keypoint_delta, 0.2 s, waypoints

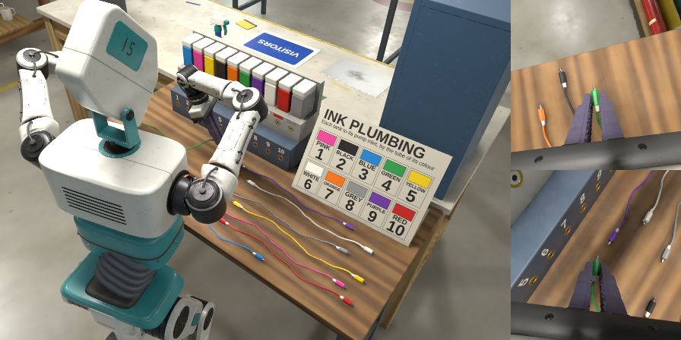R -95 992 1209, 37 93 -9, -24 0 -97, 13. L -450 999 1364, -27 93 26, 69 0 72, 13. Base. Camera 1071, 2 69 73, 100 -3 0

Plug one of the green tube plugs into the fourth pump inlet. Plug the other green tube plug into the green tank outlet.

R504489492497500495506500519 L518495487503500497516500520 B500500500
